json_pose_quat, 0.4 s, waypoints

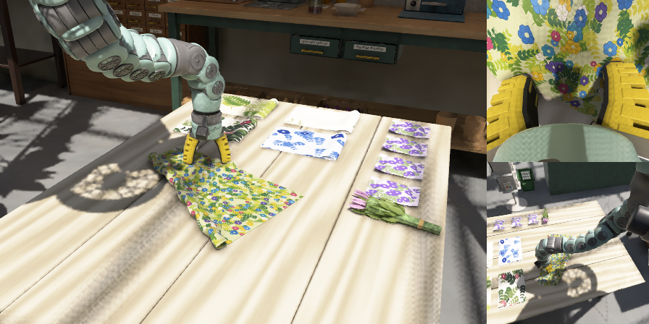R 561 195 13, -1 2 -100, -96 28 1, 60. Camera 233 -797 513, 35 83 -44, 92 -39 2
{"arm": {"position": [0.561, 0.195, 0.013], "rotation": [0.004, -0.601, 0.799, 0.010], "gripper": 0.060}}

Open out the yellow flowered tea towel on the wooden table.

{"arm": {"position": [0.562, 0.193, 0.036], "rotation": [0.004, -0.601, 0.799, 0.008]}}
